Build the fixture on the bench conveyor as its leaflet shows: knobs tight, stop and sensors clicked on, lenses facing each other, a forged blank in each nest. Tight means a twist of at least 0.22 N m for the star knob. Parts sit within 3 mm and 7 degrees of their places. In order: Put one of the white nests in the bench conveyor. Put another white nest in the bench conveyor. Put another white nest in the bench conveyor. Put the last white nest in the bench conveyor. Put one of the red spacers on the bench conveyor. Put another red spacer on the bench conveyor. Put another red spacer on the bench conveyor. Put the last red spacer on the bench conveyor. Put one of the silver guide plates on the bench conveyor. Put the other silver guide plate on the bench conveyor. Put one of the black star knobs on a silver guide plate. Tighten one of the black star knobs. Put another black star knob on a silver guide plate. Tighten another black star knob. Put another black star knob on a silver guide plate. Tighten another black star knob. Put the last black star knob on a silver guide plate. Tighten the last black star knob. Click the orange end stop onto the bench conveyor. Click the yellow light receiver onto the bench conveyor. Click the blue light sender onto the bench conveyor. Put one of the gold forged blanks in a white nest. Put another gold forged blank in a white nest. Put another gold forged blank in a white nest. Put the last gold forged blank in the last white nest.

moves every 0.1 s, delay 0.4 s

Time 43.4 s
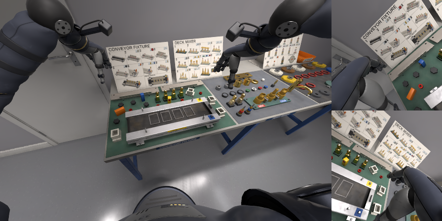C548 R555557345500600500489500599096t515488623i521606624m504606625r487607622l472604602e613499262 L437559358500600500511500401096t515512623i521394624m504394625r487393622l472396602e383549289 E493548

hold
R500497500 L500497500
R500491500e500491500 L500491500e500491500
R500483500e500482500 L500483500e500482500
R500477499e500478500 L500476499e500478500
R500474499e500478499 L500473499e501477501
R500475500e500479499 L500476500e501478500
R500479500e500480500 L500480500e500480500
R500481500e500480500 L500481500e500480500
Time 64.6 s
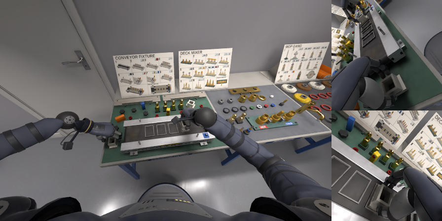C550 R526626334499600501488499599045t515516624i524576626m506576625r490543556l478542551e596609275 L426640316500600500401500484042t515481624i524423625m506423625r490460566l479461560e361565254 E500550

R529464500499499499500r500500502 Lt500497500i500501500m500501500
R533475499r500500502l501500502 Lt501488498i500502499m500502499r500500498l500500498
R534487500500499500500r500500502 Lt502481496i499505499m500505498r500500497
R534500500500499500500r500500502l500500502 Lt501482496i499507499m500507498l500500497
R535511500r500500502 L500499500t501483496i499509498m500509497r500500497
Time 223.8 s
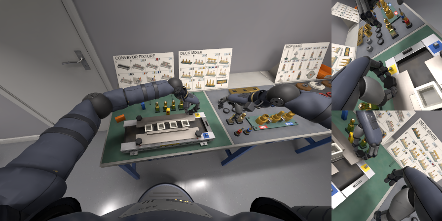C550 R576606336500600500459500591068t515505624i523589625m507588626r490540566l479539560e635551250 L535624352499600500402499481024t522468624i522427625m505432624r490458556l478459551e439572316 E500550

hold
R494499495500497500500t500508500i500493500m500492500 Lt495484494i500511498m501506498
R487499491500492500500t500512500i500488500m500488500 Lt499498500i500501500m500501500
R476499485500486500500t500506500i500494500m500493500 Lt500501500i500499500m500499500
R465500480500480500500t500505500m500498499l500500499 Lt500502500i500497500m500497500
R458502476500475500500t500501500i500497500m500498500l501500500 L501499495t500502500i500496500m501497500
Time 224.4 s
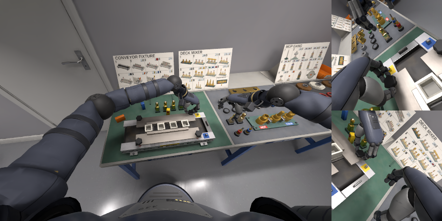C550 R576606336500600500459500591068t515505624i523588625m507588626r490540566l479539560e635551250 L535624353499600500401499489024t519468624i522426625m505433624r490457556l478459551e440572316 E500550

R455506474500473500500t500499500i500499500m500499500 L500499497t500508500i500494500m501495500r500501502l500501502
R455516475500474500500t500505500i500496500m500496500r500500499l500500499 L499495499t498510500i501498500m501495500r500501504l500501503
R458524477500476500500t500502500m500499500r500500501l500501500 L497489500500499500500t496503500i501504500m502499500r500502510l501502508
R467529481500481501500t500505500i500497500m500498500r499500500 L490480501500495500500i501501500m501500500
R477529487500487501500t499500500i501500500m500501500r500500501l500500501e492508519 L481473501500490500500t499485498i500504500m500507499r500500504l501501503e476481503
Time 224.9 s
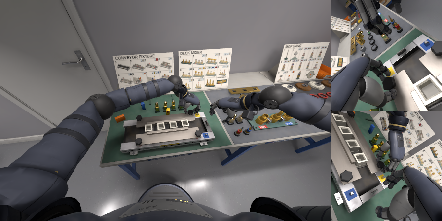C550 R559607327500600500430500571048t515515624i523579626m506578625r490540566l479539559e633552257 L535624352499600499400499491033t519473624i522422625m505428625r490457556l478459551e441572317 E500550

R488522493500493500500 L469476500500484500500t499498500i500503500m500503500r500500502l500500501
R496513498500497500500t500499500i500501500 L458485499500478500500t500501500i500505500m500504500r500500501
R499506499 L451493500500475500500i500505500m500501501l500500501
Rm500499500 L448498500500474500500i500502500m500499500
L448500501499473500500t501487497i500505499m500505498r500500498l500500499
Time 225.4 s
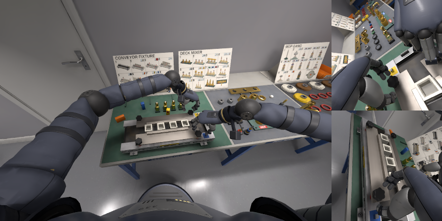C550 R540621317500600500409500542043t515518624i524576626m506576625r490540566l479539560e629556268 L529614352499600499402499480030t516472623i523424625m506429625r490459565l479461559e430565317 E500550

L449500501499472500500t500500501i500502500m500501500r500500499l501500500
L449500500500472500500t500494499i500504499m500504499r500500499l500500499e465496482
L449500500500473501500t499507501i500500501m500498501r500500501l500500501e467496481
L448500500499473501500e469497480
L448501501499473500500
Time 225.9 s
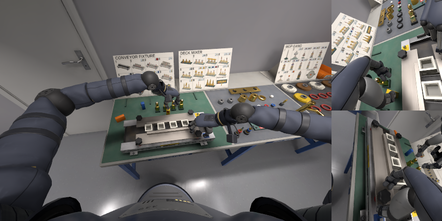C550 R540623317500600500409500541044t515518624i524577626m506576625r490540566l479539560e629556268 L502611353500600499423500437023t516470623i523431625m506432624r490460565l479461559e405563310 E500550

R500500500 L448500501500473500500
L449500500500473501500
L449501500500473501500
L449505501500473501500e481496481
L449511501499473500500
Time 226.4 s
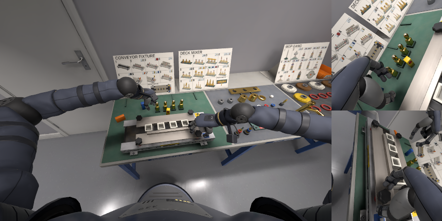C550 R540623317500600500409500541043t515518624i524577626m506576625r490540566l479539560e629556268 L470611354501600499470500405029t515476624i523431626m506431625r490460566l478461560e387562299 E500550

L451518501499474500500
L454526501500476501500
L459531501500478501500
L468532500500483501500
L477529500500488501500
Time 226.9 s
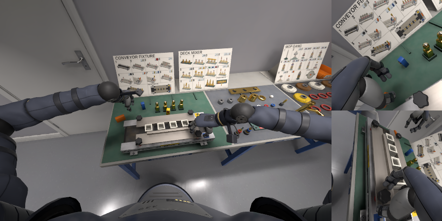C550 R540623317500600500409500541043t515518624i524577626m506576625r490540566l479539560e629557268 L442616354501600499521499402030t515476624i523431626m506431625r490460566l478461560e377563288 E500550

L488521500500494500500
L497512500500498500500
L500505500
L500502499
hold
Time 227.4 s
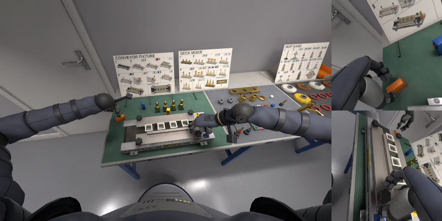C550 R540623317500600500409500541043t515518624i524577626m506576625r490540566l479539560e629557268 L427631355500600499547499412030t515476624i523431626m506431625r490460566l478461560e375568283 E500550

L500500500
hold
R500501501
R500503502t500504500i500495500m500496500
Rt500505500m500495500
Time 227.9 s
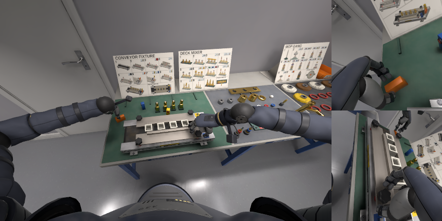C550 R540623317500600500409500541043t515518624i524577626m506576625r490540566l479539560e629557268 L427633355500600499547499412030t515476624i523431626m506431625r490460566l478461560e375569284 E500550

Rt500505500i500495500m500495500
Rt500504500i500494500m500495500
Rt500504500i500494500m500495500
Rt500501500i500494500m500495500
Ri500499500m500499500
Rt501514497i499493498m500494498r500500498l500500499
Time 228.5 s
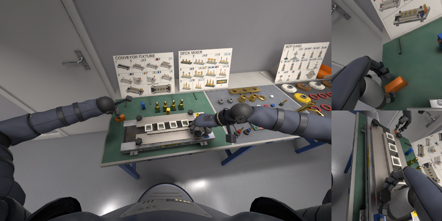C550 R540624317500600500409500541032t515523625i524570626m506570625r490540566l479539560e629557269 L427633355500600499547499412030t515476624i523431626m506431625r490460566l478461560e375569284 E500550

Rt502528491i498488496m499489495r500500497l501500497
Rt503536486i498483494m499484493r500500497
R500500500500502500500i498483494r500500497l501501497
R499500500500508500500i498482494m500483493r500500497l501500497
R499500500500515500500i497482494r500500497l500500498
R500500500500521500500t505534486r500500497l500500498
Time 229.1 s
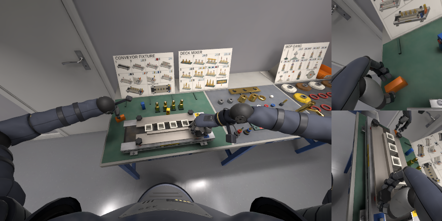C550 R540624317500600500409500541026t515526624i524566625m506567625r490540564l479539557e629557269 L427633355500600499547499412030t515476624i523431626m506431625r490460566l478461560e375569284 E500550

R500500500500525500500
R500500501500526500500t510534486r500501497l500501498
R501499501500523500500
R501499502500515500500t516534487i497485495m497481492l500501498
Rt518534487r499501499
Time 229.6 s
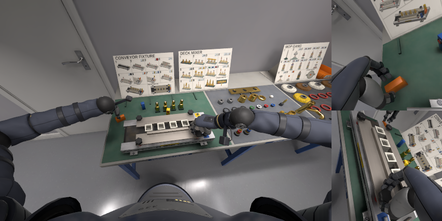C550 R540624317500600500428500569024t507527623i524564625m508568625r491540559l479540554e629559267 L427633355500600500547499412030t515476624i523431626m506431625r490460566l478461560e376569284 E500550

Rt520535486m498480491r499501499l500501499
hold
Rt515527491i497489496m500485494r500501499 L500499500
Rt505510499i498496499m499495499r501500500 L500496501
R501498501t499500500i500501500m499501500l500499500 L500493502
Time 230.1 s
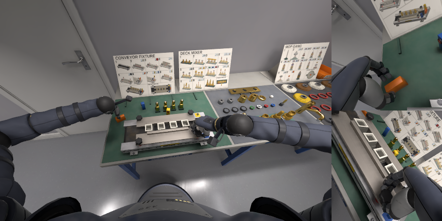C550 R540624317499600500441500580023t506527623i525563625m507568625r490542557l478541551e629561268 L427633355500600500547499412030t515476624i523431626m506431625r490460566l478461560e375569284 E500550

Rt500498500i500502500m499502500r500499501 L500495503500499500500e501496503
Rt500498500i500503500m499503500 L499500504e501497503
Rt500497500i500503500m499504500 L499504503500499500500
Rt505492500i500510500m500507500r500500503l501499502 L500506502
R500496500t507494501i498509500m500504500r500499504l501499505 L500505501
R501490501t507497501i498506500m501502500
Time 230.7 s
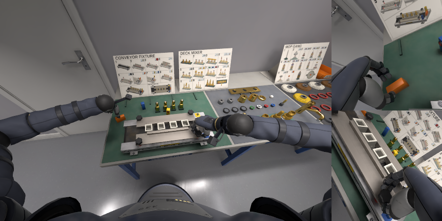C550 R540623317500600500441500581029t506524624i526566625m506570626r490541557l478541551e629561268 L426631356500600500548499412030t515476624i523431626m506431625r490460566l478461560e376568284 E500550

R505480506500501500500r500500505
R511471513500502500500t503501500l500500502e504483495
R520469522500503499500r500501503
R527472529500505499500r500500502l500500502
R533480530500506500500l500500502
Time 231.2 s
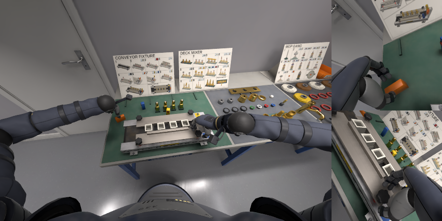C550 R541620318500600500442500581043t513517625i524575625m506575626r490540561l479539556e629559267 L426633357500600500549499413030t515476624i523431626m506431625r490460566l478461560e376568285 E500550

R538488527500507500500
R540495521500507500500
R539499516500507500500
R536500509500506500500
R532500504500505499500
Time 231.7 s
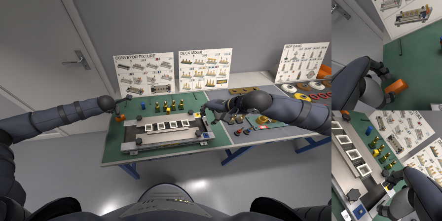C550 R557606332500600500450500587042t515518624i524575625m506575626r491540566l478539559e632552261 L426633357500600500549499413030t515476624i523431626m506431625r490460566l478461560e376568285 E500550

R523500500500504499500
R514500499
R506500500
R501500500
hold
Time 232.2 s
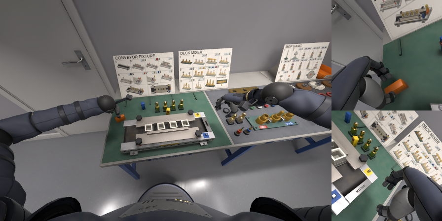C550 R575606337501600499460501591042t515518624i524575625m506575626r491540566l478539559e634552252 L426633357500600500549499413030t515476624i523431626m506431625r490460566l478461560e376568285 E500550

hold
hold
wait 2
L501500500
hold
hold
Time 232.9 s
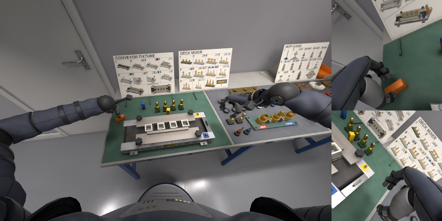C550 R577606336501600500460501592042t515518624i524575625m506575626r491540566l478539559e635552251 L426633357500600500549499413030t515476624i523431626m506431625r490460566l478461560e376568285 E500550

hold
L500503500
L499508500
L499513500
L500515500501499500500t500497500i500502499m500502500
L500513500t501495500i500504499r500500499l500500499
L499510500t500498501i500504500m500503501r500501500l501500500
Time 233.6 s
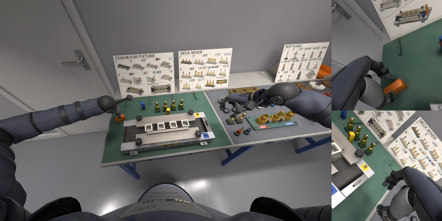C550 R577606336501600500460501592042t515518624i524575625m506575626r491540566l478539559e635552251 L426634357500600499549499413030t515476624i523431626m506431625r490460566l478461560e376569285 E500550

Lt500497500i500504500m500504500r500500501
Lt500496500i500504500m500505500r500500501
Lt500495500i500505500m500506500
Li500504500m500505500
Lt500501500i500505500m500505500
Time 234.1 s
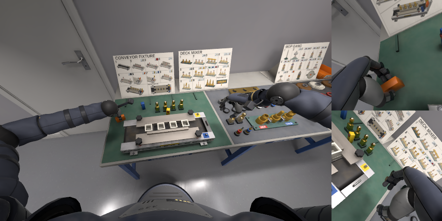C550 R577606336501600500460501592042t515518624i524575625m506575626r491540566l478539559e635552251 L426640357500600500550500413021t515472624i523436625m506435625r490460566l479461560e377572285 E500550

Lt500494498i500502499m500503498r500500499
Lt501485495i499505498m500505497r500500497l500500498
Lt502476492i498508497m499508496l500500497
Li498510497m499510496r500500497
Li499511496m499511495r500500497l501500497
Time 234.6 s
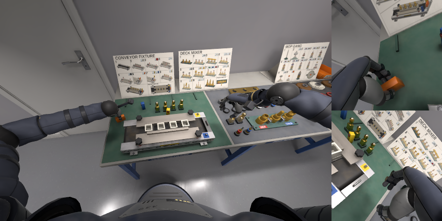C550 R577606336501600500460501592042t515518624i524575625m506575626r491540566l478539559e635552251 L426640357500600500550500413015t515471625i524441626m506440626r490460566l479461560e377572285 E500550

L500495500r500500497
L502488499500501500500r500500497l501499498
L508476499500504500500t503479492r500500497l500500498
L516467498500507501500
L526462497500511500500r500499497l500500498e502485508
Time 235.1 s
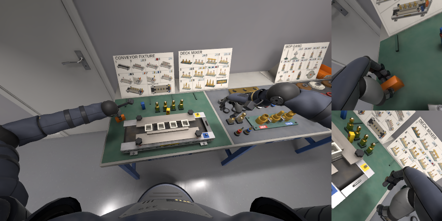C550 R577606336501600499460501592042t515518624i524575625m506575626r491540566l478539559e635552251 L426639357500600500549500413013t515468624i524440625m506440625r490460561l479461555e377572285 E500550

L533462496500514500500e504483511
L537464495500516500500
L541468495500517500500r499499499l500499499
L545475494500519500500
L548483494500520500500
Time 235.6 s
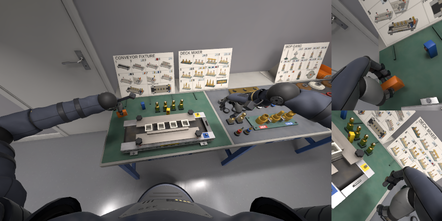C550 R577606336501600500460501592042t515518624i524575625m506575626r491540566l478539559e635552251 L437622355500600501535501406012t515467624i524440625m506440625r490459558l479460553e377565288 E500550

L549491494499521500500r500498499l500499499
L550497494499521500500e520498520
L550499494500521499500
L550500494500522499500
L550500493500522499500
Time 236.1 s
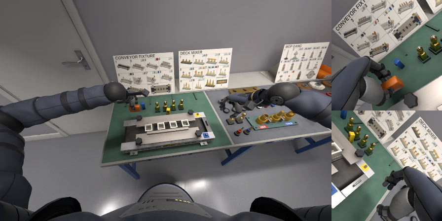C550 R577606336501600500460501592042t515518624i524575625m506575626r491540566l478539559e635552251 L465611351500600500495500400012t515467624i524440625m506440625r490458556l478459551e386563297 E500550

L550499493500521500500
L550499493501521500500e530499518
L550500494500521499500e531497517
L550500494500521499500
L550500493500522499500
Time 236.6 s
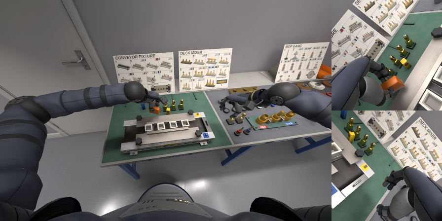C550 R577606336501600500460501592042t515518624i524575625m506575626r491540566l478539559e635552251 L490611347500600500459500409012t515467624i524440625m506440625r490457556l478459551e400564307 E500550

L550499493500522499500
L550499494500521499500
L550499494501521500500e541497510
L550500493501521500500e543496508
L550503493500521499500
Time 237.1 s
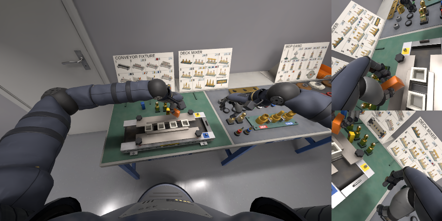C550 R577606336501600500460501592042t515518624i524575625m506575626r491540566l478539559e635552251 L517611343500600500426500433012t515467624i524440625m506440625r490457556l478459551e419563316 E500550

L549507494500521499500
L545514494500519499500
L539518495500517499500
L528517496500512499500i497512495
L516511498501507500500
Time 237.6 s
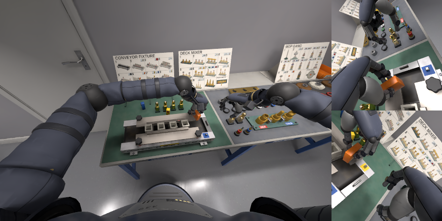C550 R577606336501600500460501592042t515518624i524575625m506575626r491540566l478539559e634552251 L548613339500600500404500472012t515467624i524440625m506440625r490457556l478459551e443564318 E500550

L507506499501503500500
hold
hold
hold
L499500499500501499500
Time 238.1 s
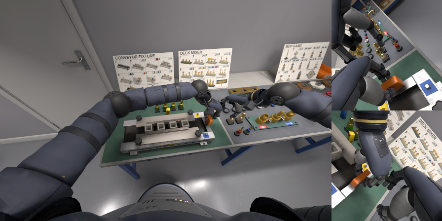C550 R577606336501600500460501592042t515518624i524575625m506575626r491540566l478539559e634552251 L559619337500600500401500488012t515467624i523440625m506440625r490457556l478459551e458569316 E500550

L499501499499502498500
L500503499499502499500
L500505500
L500505499
L500505499
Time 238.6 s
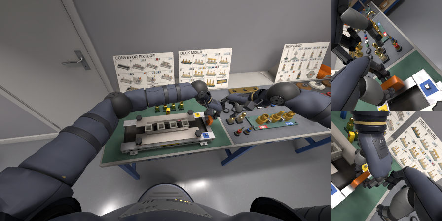C550 R577606336501600500460501592042t515518624i524575625m506575626r491540566l478539559e634552251 L559620337502600500401502489012t515468624i523440625m506440625r490457556l478459551e457570316 E500550

L500505500
L500506500
L499506500
L499505500
L500505500t501479493
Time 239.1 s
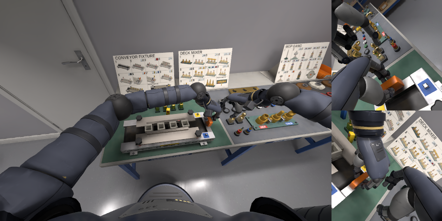C550 R577606336501600500460501592042t515518624i524576625m506575626r491540566l478539559e634552251 L559622337502600499401501490012t515468624i523440625m506440625r490457556l478459551e457572315 E500550

L500505500
L500505500
L499508500
L499510500i499511496m500509496
L499511501
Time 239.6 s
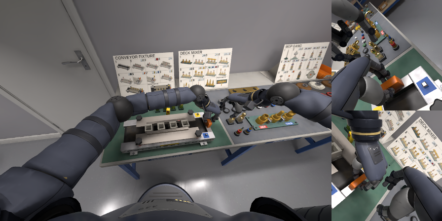C550 R577606336501600500460501592042t515518624i524575625m506575626r491540566l478539559e635552251 L559625337502600499401502490012t515468624i523440625m506440625r490457556l478459551e458573315 E500550

L499511501e500502499
L499511500e501501500
Lt503478492i498510497m500510496
L499510500
L499508500
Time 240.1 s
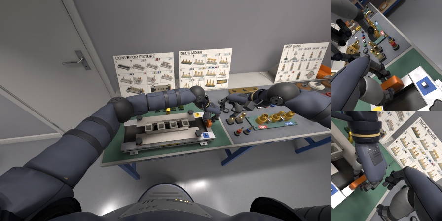C550 R577606337501600500460501592042t515518624i524576625m506575626r491540566l478539559e635552251 L559626337502600500401502490012t515468624i524441625m506440624r490457556l478459551e458574315 E500550

L499506500
L499504500
L499502500
L499500500
L499498500
L499497500
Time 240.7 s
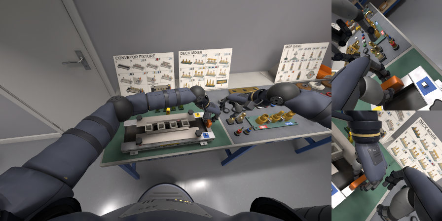C550 R577606337501600500460501592042t515518624i524576625m506575626r491540566l478539559e635552251 L559626337502600500401502490012t515468624i523440625m507440625r490457556l478459551e458573315 E500550

hold
hold
L500498500t501488496i499506498m499506497
L500499500t500499500i500501500m500501500
Lt500501500i500499500m500499500
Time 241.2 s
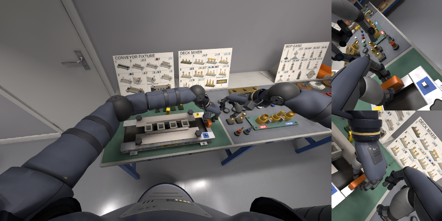C550 R577606336501600500460501592042t515518624i524576625m506575626r491540566l478539559e634552251 L559625337502600499401501490013t515468624i523440625m507440625r490457556l478459551e457572315 E500550

Lt500502500i500497500m500497500
Lt500503500i500496500m500496500
L499499499t500504500i500495500m500495500r500501502l500501501
L499494499m500496500r500503503l500501503
L498486501t500503500i500497500m500497500r500502506
L491475504500502500500t500504500i500495500m500495500r500501504l501501506
L483465508500503500500t500504500r500500503l501500504e485481507
L473463514500504500500m499497500r500500502l500500503e478476508
